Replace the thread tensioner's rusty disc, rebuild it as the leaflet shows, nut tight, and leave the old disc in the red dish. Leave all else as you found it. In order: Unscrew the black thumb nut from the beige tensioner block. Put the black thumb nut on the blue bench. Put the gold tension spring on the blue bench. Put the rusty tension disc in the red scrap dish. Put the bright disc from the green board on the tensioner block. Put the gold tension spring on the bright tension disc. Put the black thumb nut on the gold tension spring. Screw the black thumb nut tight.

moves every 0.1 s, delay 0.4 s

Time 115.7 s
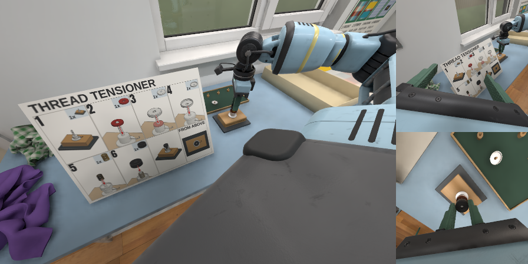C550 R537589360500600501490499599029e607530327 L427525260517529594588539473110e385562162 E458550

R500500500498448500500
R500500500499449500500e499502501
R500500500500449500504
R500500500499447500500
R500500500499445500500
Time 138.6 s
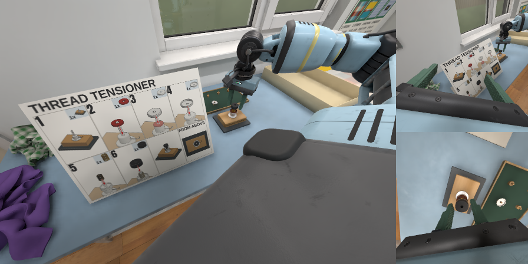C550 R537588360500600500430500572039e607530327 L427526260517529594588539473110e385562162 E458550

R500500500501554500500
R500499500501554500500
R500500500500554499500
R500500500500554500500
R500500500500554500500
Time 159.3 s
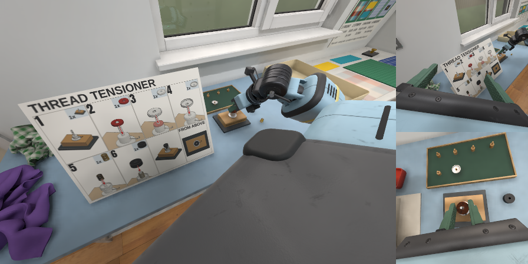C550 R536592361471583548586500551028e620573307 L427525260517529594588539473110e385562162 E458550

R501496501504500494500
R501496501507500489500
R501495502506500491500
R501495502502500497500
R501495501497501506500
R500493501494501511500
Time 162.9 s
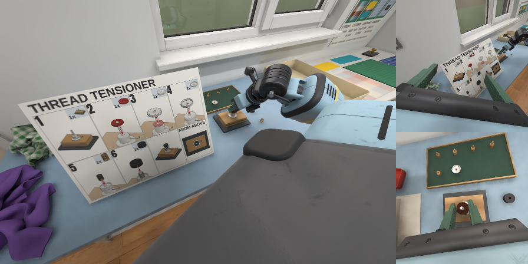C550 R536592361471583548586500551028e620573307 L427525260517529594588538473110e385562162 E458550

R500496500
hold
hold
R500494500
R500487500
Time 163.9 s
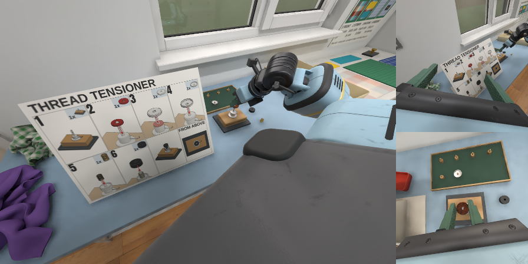C550 R536584361471583549586500551028e619569311 L427525260517529594588539473110e385562162 E458550

R461499515500482500500e492445521
R460504518500480501500
R463507520500480501500
R466510520500481501500e471444517
R467512519500481501500e467459517
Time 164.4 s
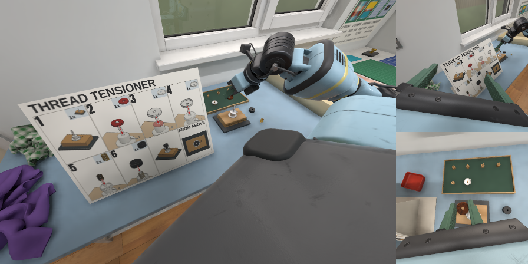C550 R525576365464583543576500565028e616548321 L427525260517529594588539473110e385562162 E458550

R466512516500481501500e464474518
R465511512501481501500
R464509505501481500500
R464506499500481500500
R464504494500481501500
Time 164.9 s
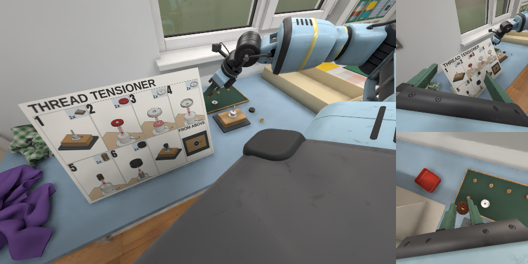C550 R505581375451583527548500588028e600521330 L427526260517529594588539473110e385562162 E458550

R464503492500481501500
R466502490500481500500
R467502489500481500500
R468502489500482501500
R469502489500482501500
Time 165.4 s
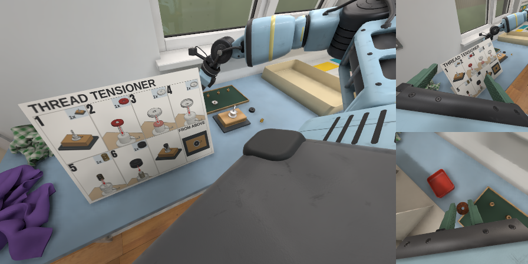C550 R485585375444583508514500599028e581518338 L427525260517529594588539473110e385562162 E458550

R471503490500482500500
R474505490500484500500
R481506492500488500500
R489506495500492500500
R496504499
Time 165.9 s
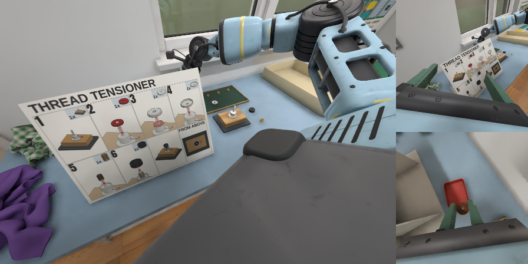C550 R468586369445582488479500598028e564522342 L427525260517529594588539473110e385562162 E458550

hold
R500500500
hold
hold
hold
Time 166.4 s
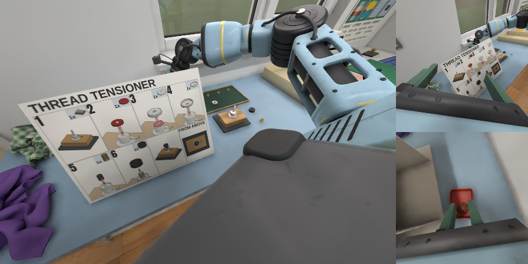C550 R460588366448583479463500593028e557525343 L427525260517529594588539473110e385562162 E458550

hold
R499505499
R498511497
R497518496
R497522496e497512502
R498526497e498514502
R499526499e495514502
R499522499e496510501
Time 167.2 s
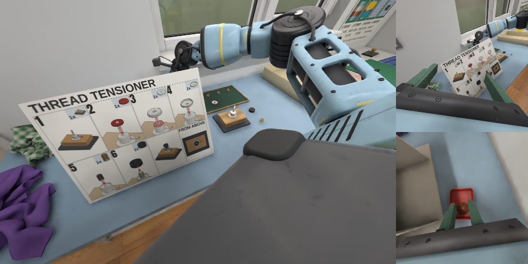C550 R460592365447583480464500593028e556527343 L427525260517529594588538473110e385562162 E458550

R500518499e496508501
R501511500e498506501
R500505501501499500515e500504500
R500502500500499500508
R500501500500500500500
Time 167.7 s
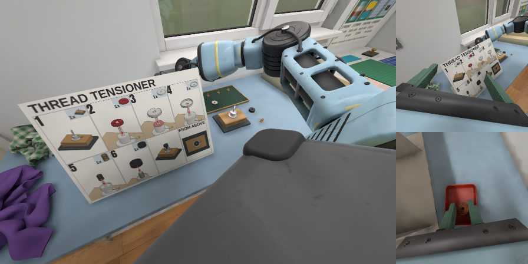C550 R459604364447583479464500593028e554533344 L427525260517529594588539473110e385562162 E458550

hold
R500499500
hold
hold
hold
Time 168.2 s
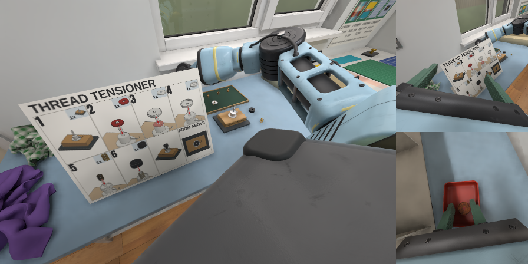C550 R459607364448583479463500593036e554534344 L427526260517529594588539473110e385562162 E458550

R500494500
R500488500
R500482500
R501479501500501500500
R509481503500506500500
R520485505500511500505
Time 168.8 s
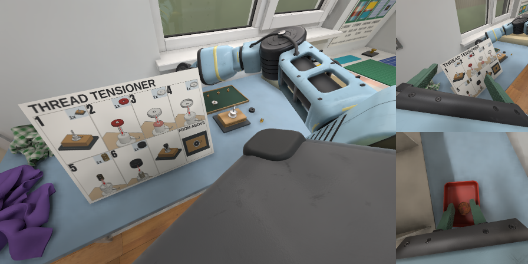C550 R459605364448583480463500593036e554533344 L427526260517529594588538473110e385562162 E458550

R530489508500515500500
R534492509500517500500
R535495509499518500500
R534496509499518500500
R532497509500518500500
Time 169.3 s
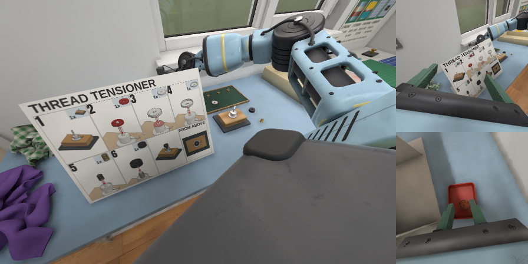C550 R465596366446583486474499597041e564525343 L427526260517529594588538473110e385562162 E458550

R530498508500518500500
R528499508500518499500e523491490
R527499508500519499500e521492490
R526500507500518500500e518491490
R525500507500518500500e514491491
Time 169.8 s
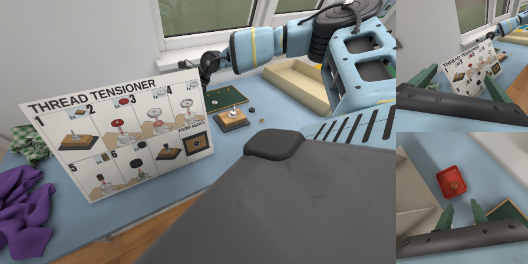C550 R483593371444582505508500600041e581519338 L427526260517529594588538473110e385562162 E458550

R524500507500518499500e512489491
R524499507500519500500
R523499508500519500500
R523500508500519500500
R522501508500519499500
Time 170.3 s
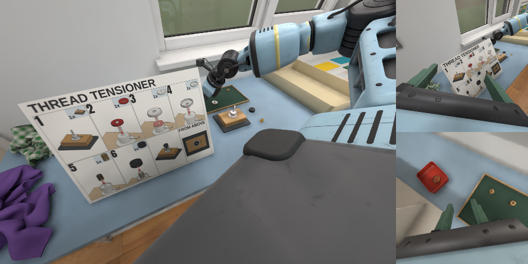C550 R498593375449583523541500591041e591515333 L427525260517529594588538473110e385562162 E458550

R522501508500518499500
R522501508500518500500
R522502508500519500500
R520503508500518500500
R517504508500516499500
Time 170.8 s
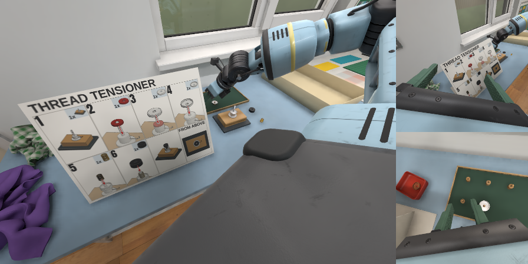C550 R510593380460583540570500571041e597514330 L427525260517529594588538473110e385562162 E458550

R511505506500512499500
R506504505500508500500
R503502503
R501501501500501500500
hold
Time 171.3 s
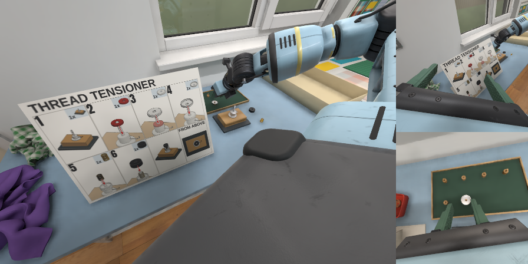C550 R521594384475583550589500546041e599517329 L427525260517529594588539473110e385562162 E458550

hold
hold
hold
hold
R498505502
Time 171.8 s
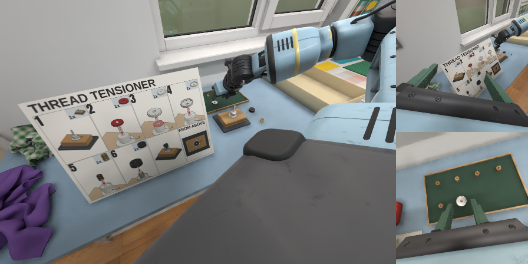C550 R522595385477583551591500541041e599517330 L427525260517529594588539473110e385562162 E458550

R496511505
R495514507
R495514508
R496512507
R497509506
R499507504
R499504502
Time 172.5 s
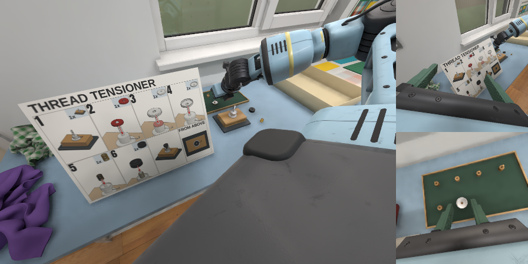C550 R520600387477583551591500541041e594517332 L427525260517529594588538473110e385562162 E458550

hold
hold
R500500500500500500478
hold
hold
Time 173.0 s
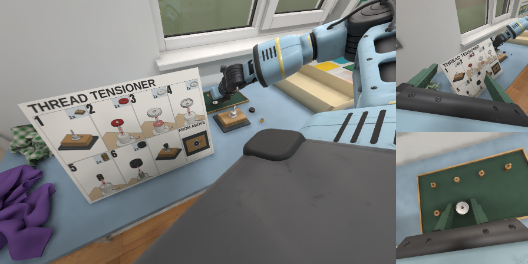C550 R519604390477583551591500541041e591518334 L427525260517529594588539473110e385562162 E458550

hold
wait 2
R500496500
R500492500
R500488500e501492497
R500485500
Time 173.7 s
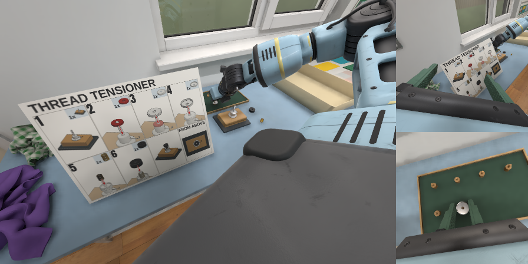C550 R519604390477583551591500541029e591518334 L427525260517529594588538473110e385562162 E458550

R502481496500499500500
R505478490
R510477483500498500500
R514478476e533513483
R515482473499498500500e535520482
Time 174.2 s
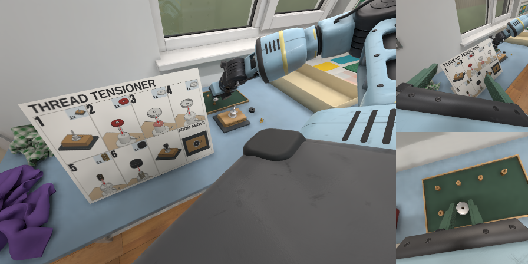C550 R519597389476583551591500542029e594515332 L427526260517529594588538473110e385562162 E458550

R513487474499497499500e526509483
R512489476500497499500e515486482
R515489473500498499500e510468477
R520488467499498500500e513461468
R523489463499497500500e515469464
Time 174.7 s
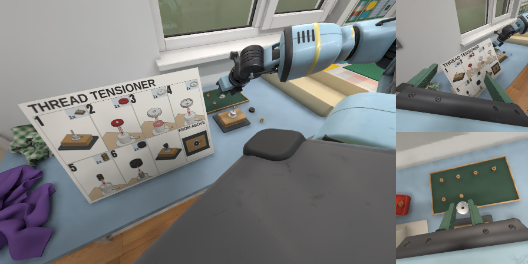C550 R526586377474583550589500545029e609520323 L427525260517529594588539473110e385562162 E458550

R521493465500497500500e515477465
R517499472500498500500e511483472
R510504482499498500500
R505506491
hold
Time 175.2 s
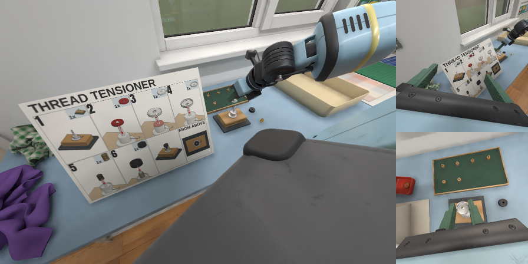C549 R537580360472583549587500549029e617504307 L427525260517529594588539473110e385562162 E458550

hold
hold
hold
hold
hold
